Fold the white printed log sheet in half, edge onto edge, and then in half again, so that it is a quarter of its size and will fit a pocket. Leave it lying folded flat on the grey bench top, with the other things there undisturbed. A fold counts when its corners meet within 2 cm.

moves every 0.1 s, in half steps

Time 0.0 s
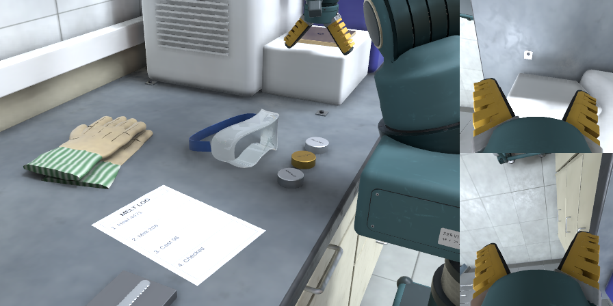C527 R647575516500600500411500545087e653473451 L546574517500600500411500545087e534458467

hold
L489500483500496500500
L470500457500488500500
L448500431500478500500
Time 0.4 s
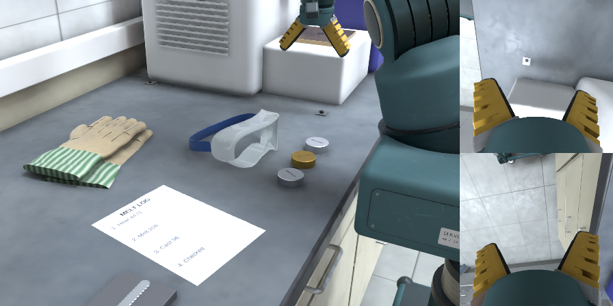C527 R647575516500600500411500545087e653473451 L541574511500600500408500540087e534457464

L431500414500472500493
L419500406500470500500
L416502406500472500495
L413502406500470500500
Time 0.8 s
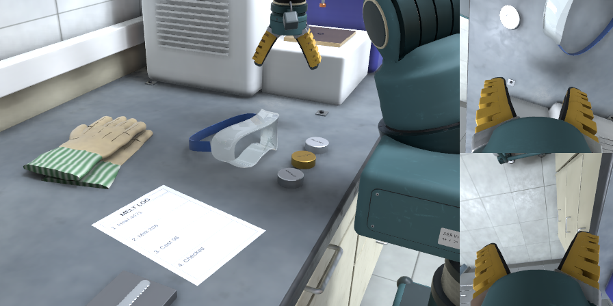C527 R647575516500600500411500545087e653473451 L524574491500600501402500519076e530453450

L412502405499468501494
L414504408499470501500
L413506403500470500494
L419506403500470500500
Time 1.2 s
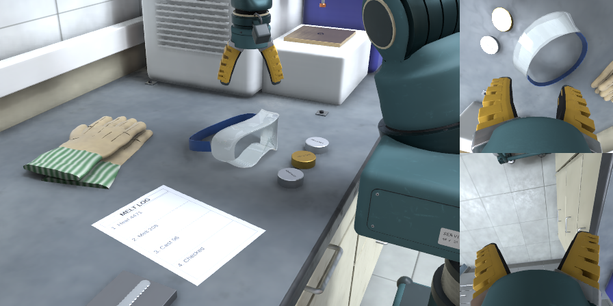C527 R647575516500600500411500545087e653473451 L506575470500600501400501495066e529451441

L419506398499468501494
L424508398499468501500
L429512394497466500493
L436516390497466500500
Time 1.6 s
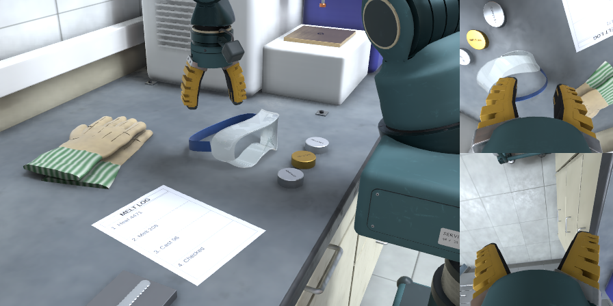C527 R647575516500600500411500545087e653473451 L490577448501600500404501471056e527452440

L443516386499466501496
L455518383499464501500
L465522376500460500500
L477524378500458500500
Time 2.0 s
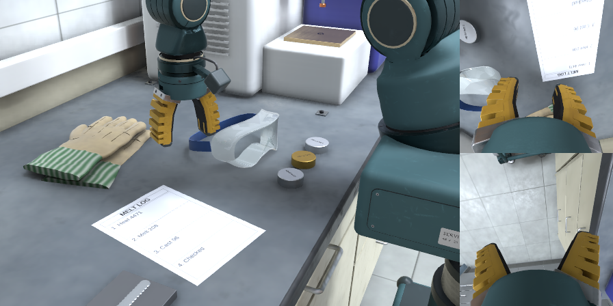C527 R647575516500600500411500545087e653473451 L481581422501600501416501445053e517459448

L490526377499456501500
L504528391499458501500
L510524418500464500500
L511516451500474500500
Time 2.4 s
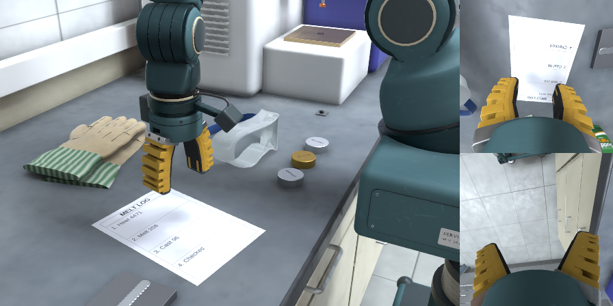C527 R647575516500600500411500545087e653473451 L482587401500600500436501423053e503469448

L506506480
hold
L500500500
hold
hold
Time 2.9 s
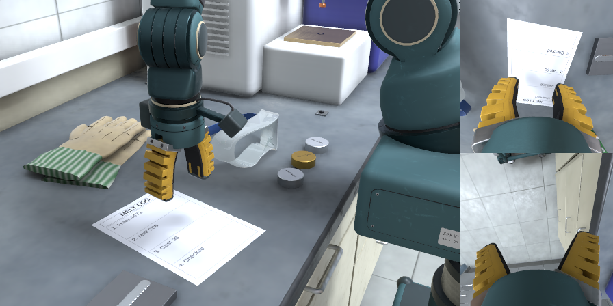C527 R647575516500600500411500545087e653473451 L482587400500600500438500422053e501471447

L497518500
L493546501
L490568501
L493572501
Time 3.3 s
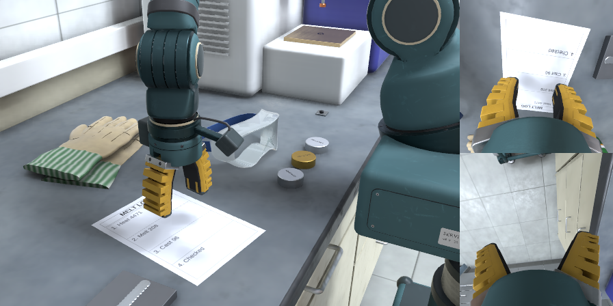C527 R647575516500600500411500545087e653473451 L481596400500600500438501422053e494478447

L497558500
L500542500499500501494
L500526500
L499508501
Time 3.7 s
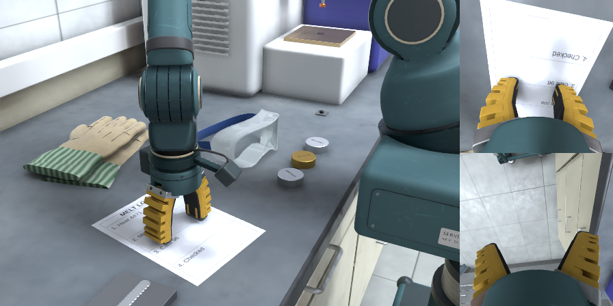C527 R647575516500600500411500545087e653473451 L481605400500600500438500422053e488486447

L499506501500500500490
hold
L499508501500500500495
hold
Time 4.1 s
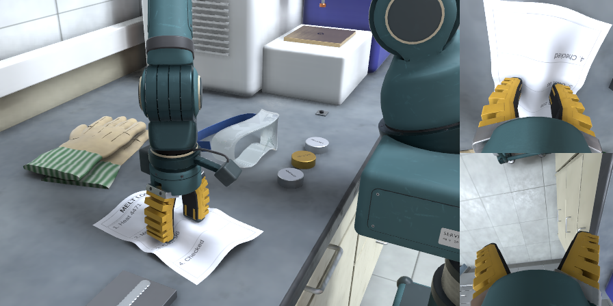C527 R647575516500600500411500545087e653473451 L480605400500600500438500421044e488486447

L500508503500500500490
L500504503500500500490
L500500503500500500493
L499496501
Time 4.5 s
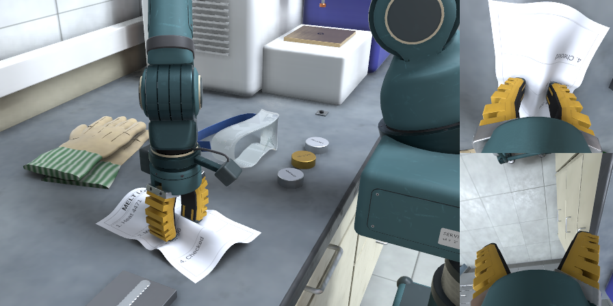C527 R647575516500600500411500545087e653473451 L480604400500600500438500421036e488485447

L500490500500500500490
L500486500
L500486500500500500490
L500488500500500500491
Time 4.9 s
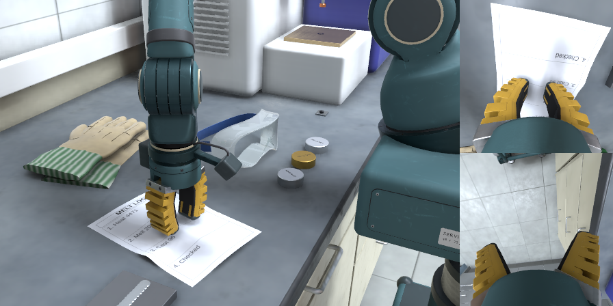C527 R647575516500600500411500545087e653473451 L480602400500600500438500421027e490483447

L500490500500500500483
L500490500
L500490500500500500488
L500490500
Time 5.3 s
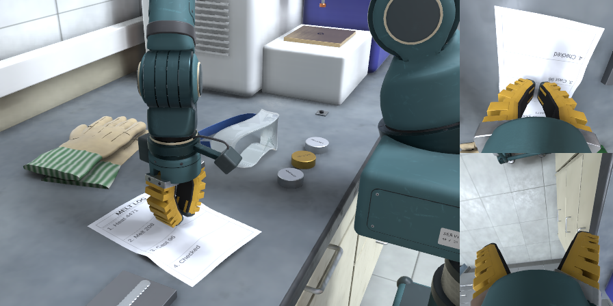C527 R647575516500600500411500545087e653473451 L480600400500600500438500421000e491481447

L500490500
L500486500
L500478500
L500474500
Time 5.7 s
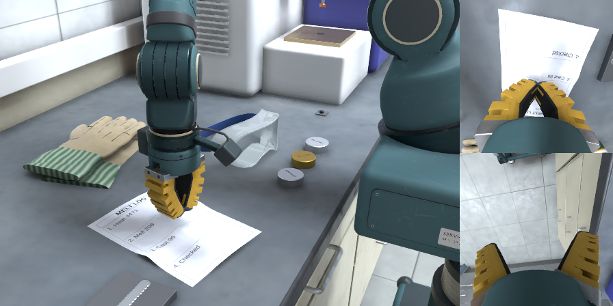C527 R647575516500600500411500545087e653473451 L480596400500600500438500421000e493478447

L500472500
L500480500
hold
hold
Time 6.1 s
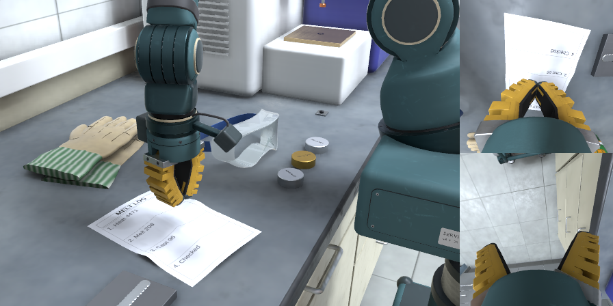C527 R647575516500600500411500545087e653473451 L480592400500600500438500421000e497475447

L501500499500500500540
L501500499500500500540
L500500500500500500540
L499500501500500500540
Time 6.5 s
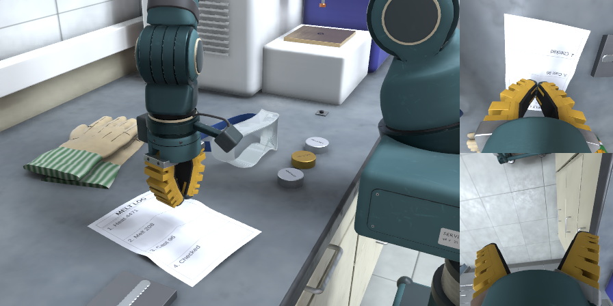C527 R647575516500600500411500545087e653473451 L480592400500600500438500421009e496475447

L500500500500500500540
L500500500500500500532
hold
L500500500
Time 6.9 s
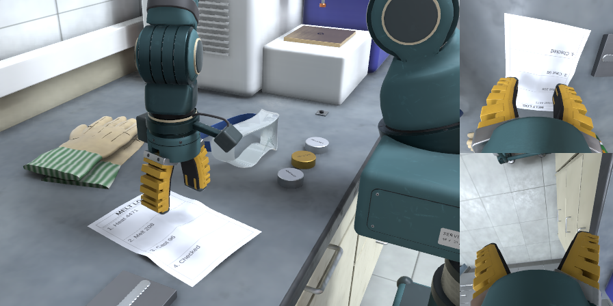C527 R647575516500600500411500545087e653473451 L480592400500600500438500421054e497475447

hold
L497512497
L493532496
L492544497
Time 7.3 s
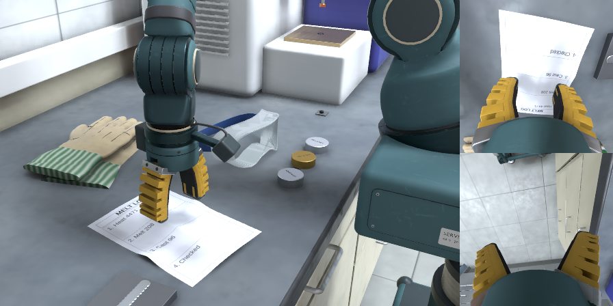C527 R647575516500600500411500545087e653473451 L480597400500600500438500421054e494478447

L496546498
L500542500
L501536501
L500524500
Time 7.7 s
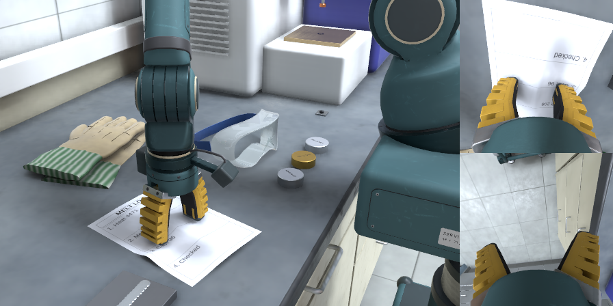C527 R647575516500600500411500545087e653473451 L479605399500600500438500421054e488486446

hold
L500508500500500500490
L500508500499500499490
L499508501499502499490
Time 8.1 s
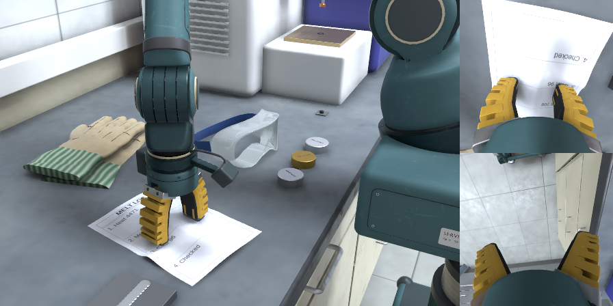C527 R647575516500600500411500545087e653473451 L479605399500600500438500421051e488486446

L499506501500502500500
L499508501500500500490
L499508501500500500490
L499508501500500500490
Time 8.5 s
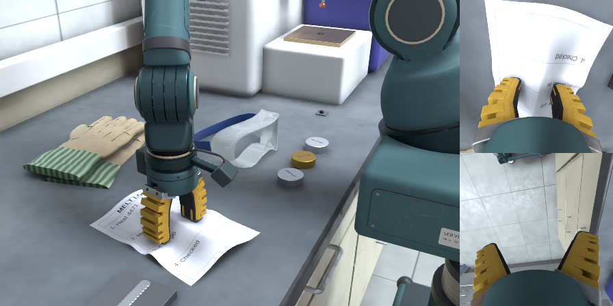C527 R647575516500600500411500545087e653473451 L479605399500600500438500422047e488486446

hold
L500508500500500500490
hold
hold
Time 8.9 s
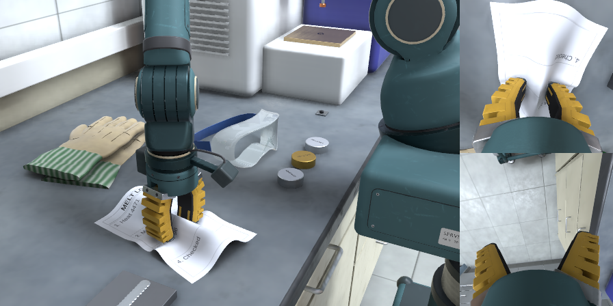C527 R647575516500600500411500545087e653473451 L479605399500600500438500422033e488486446

hold
L500508503500500500493
L500506503
L499504501500500500490
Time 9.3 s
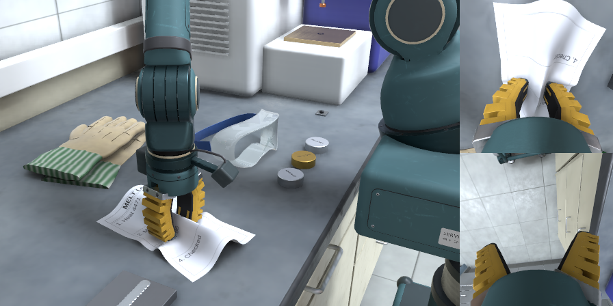C527 R647575516500600500411500545087e653473451 L479605399500600500438500421024e488486446

L499502501499500499490
L500500500499500499493
L500498500
L500494500500500500493
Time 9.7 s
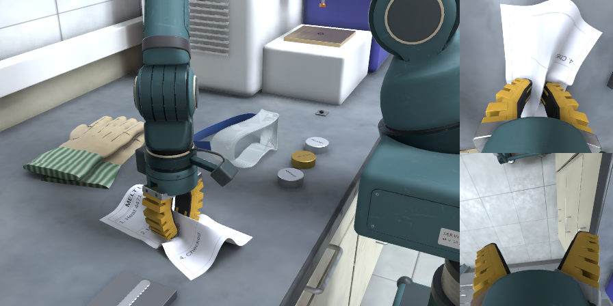C527 R647575516500600500411500545087e653473451 L479604399500600500438500421012e488486446

L500494500
L501494501
L501494501
L500496500
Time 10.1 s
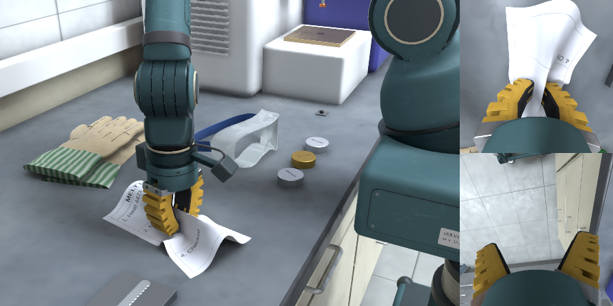C527 R647575516500600500411500545087e653473451 L479603400500600500438500422011e489484447

hold
L500500500500500500495
L500500500500500500495
L500500500500500500495
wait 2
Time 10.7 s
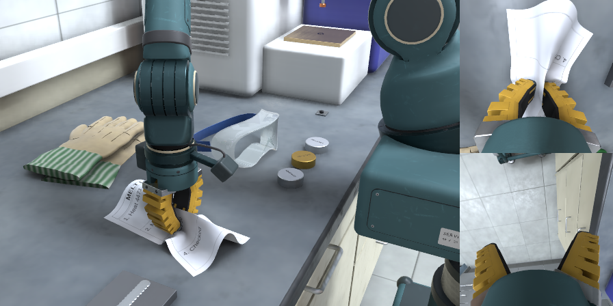C527 R647575516500600500411500545087e653473451 L479603400500600500438500422004e489484447

hold
hold
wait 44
L500490500
L500472500
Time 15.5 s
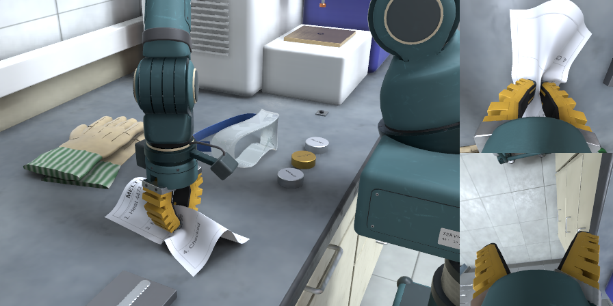C527 R647575516500600500411500545087e653473451 L479601400500600500438500422004e489484447

L500456500
L500450500
L500460500
hold
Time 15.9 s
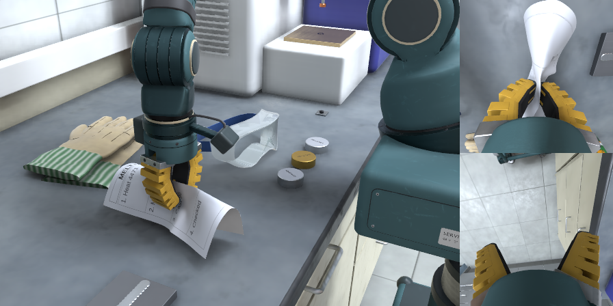C527 R647575516500600500411500545087e653473451 L480592400500600500438500422004e496476447

hold
L499500499
hold
L500500500
hold
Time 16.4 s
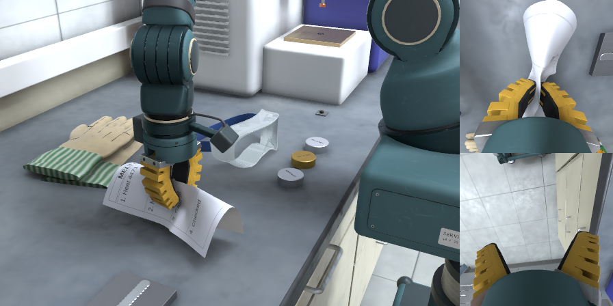C527 R647575516500600500411500545087e653473451 L479592399500600500438500422004e496475447

R500500500 L500512500
L500522500500500500512
L499522501
L500514500500500500527
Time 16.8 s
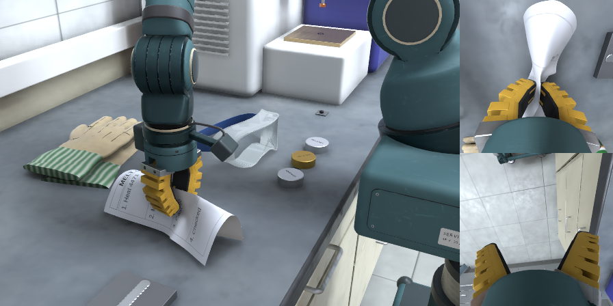C527 R647575516500600500411500545087e653473451 L479596400500600500438500422004e494478447

L500506500
L500504500501500501540
L500504500
L500502500500500500503
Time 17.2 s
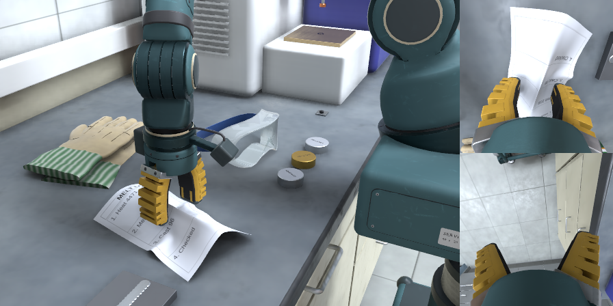C527 R647575516500600500411500545087e653473451 L479597400500600500438500422049e493479446

L500492500
L501480499
L513474490
L527474479
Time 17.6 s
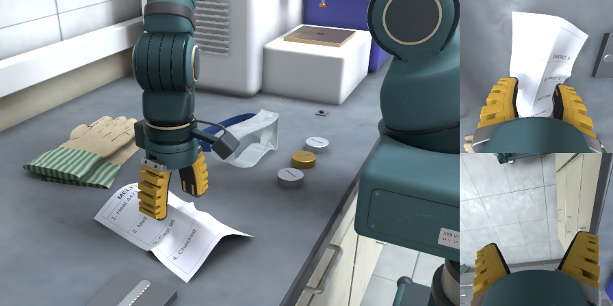C527 R647575516500600500411500545087e653473451 L480594399500600500438500422054e495476446

L543480464
L555490456
L552498459
L539502471
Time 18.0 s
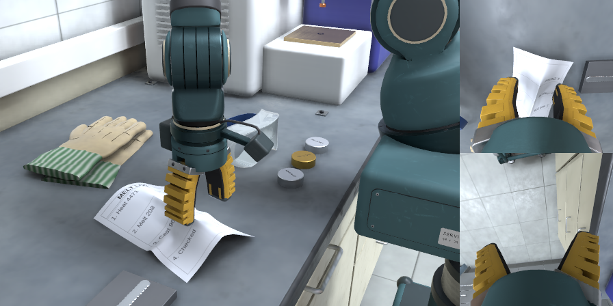C527 R647575516500600500411500545087e653473451 L491591390500600500438500422054e496474440

L522504485
L509502495
L501500499
hold
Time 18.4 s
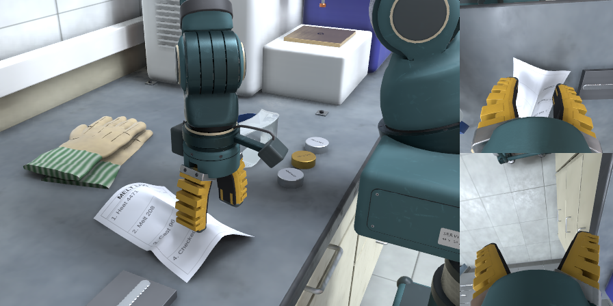C527 R647575516500600500411500545087e653473451 L493591388500600500438500422054e495475439

L499502499500500500485
L494510494500506500500
L490520487500512500500
L492532488500512500500
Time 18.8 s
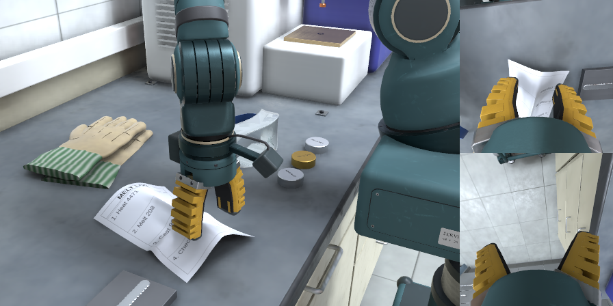C527 R647575516500600500411500545087e653473451 L492594387500600500434500425051e492477438

L496538496500508500500
L500540500
L500536500
L500532500
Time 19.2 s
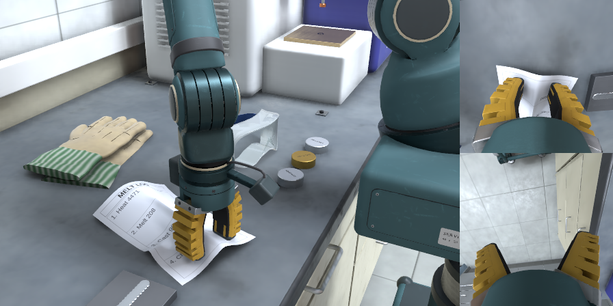C527 R647575516500600500411500545087e653473451 L492603386500600500432500427040e486485436

L500526500
L500516500
hold
L500508500500500500490
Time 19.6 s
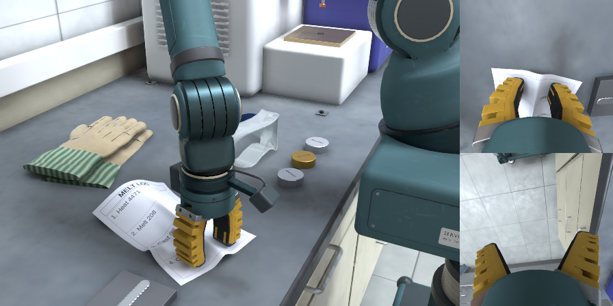C527 R647575516500600500411500545087e653473451 L492605386500600500432500427040e484488436

L500508500500500500490
L500506500500500500490
hold
L499508501499500499490
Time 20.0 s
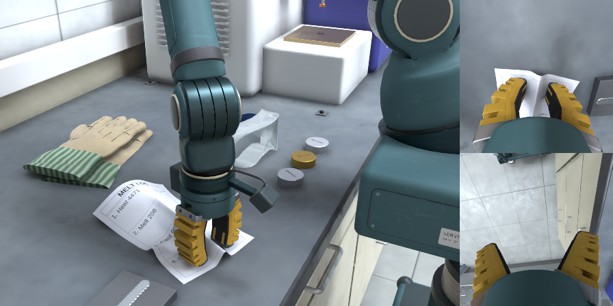C527 R647575516500600500411500545087e653473451 L492605386500600500432500427033e484488436

L499508501499500499490
L499506501500500500490
hold
hold
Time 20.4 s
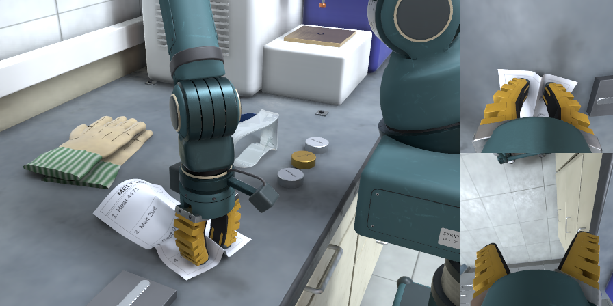C527 R647575516500600500411500545087e653473451 L492605386500600500432500426025e485488436

hold
L500504500500500500493
L500502500
L500498500500500500490
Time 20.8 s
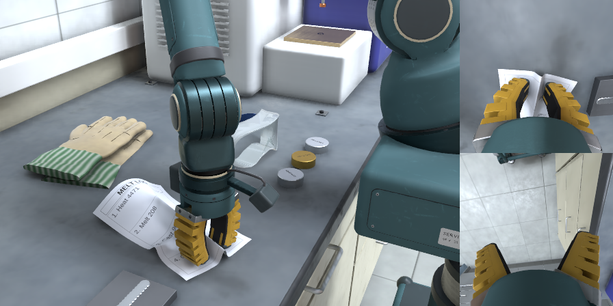C527 R647575516500600500411500545087e653473451 L492605386500600500432500426025e485488436

L500496500
L500494500500500500490
L500492500500500500491
hold
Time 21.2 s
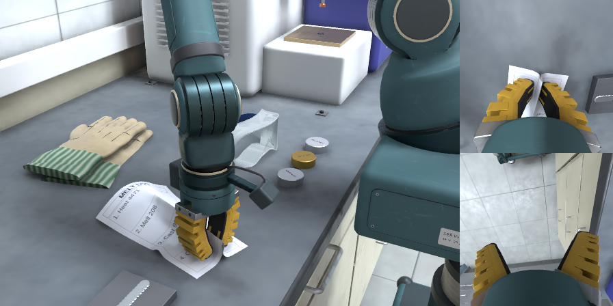C527 R647575516500600500411500545087e653473451 L492603386500600500432500427010e485487436

hold
L500498500500500500495
L500498500500500500495
hold
hold
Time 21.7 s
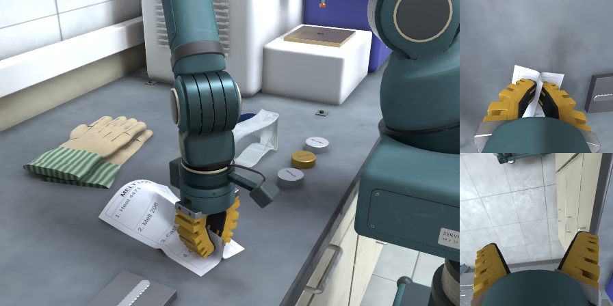C527 R647575516500600500411500545087e653473451 L492603386500600500432500427003e486486436

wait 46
L500500500500500500515
L500498500
L500492500500500500537
L500486500
L501484501500500500540
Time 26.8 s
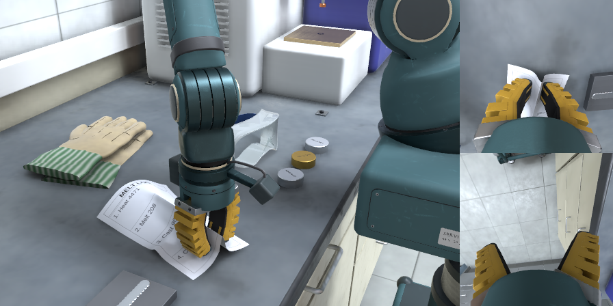C527 R647575516500600500411500545087e653473451 L492601386500600500432500427029e487484436

L501478501501500499523
L500468500
L494456503
L488450511
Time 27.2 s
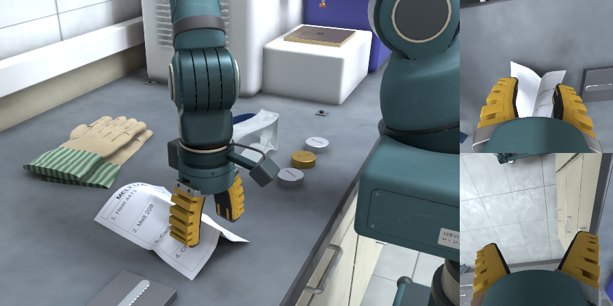C527 R647575516500600500411500545087e653473451 L492594387500600500432500427054e491478438

L470460529
L449476546
L434490561
L426498568
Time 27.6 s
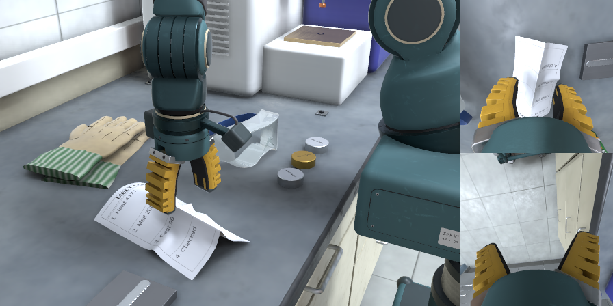C527 R647575516500600500411500545087e653473451 L482588396500600500432500426054e498472444

L426502568
L434504561
L448506550
L460504539
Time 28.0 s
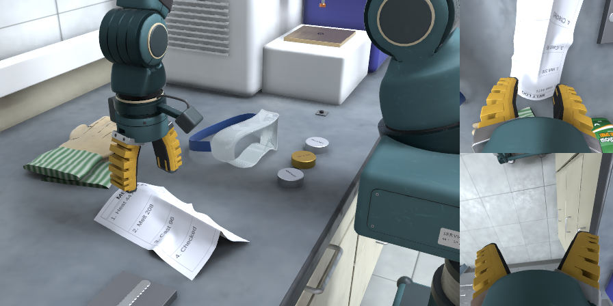C527 R647575516500600500411500545087e653473451 L468589409501600500432500427054e499474452

L475502523
hold
hold
hold
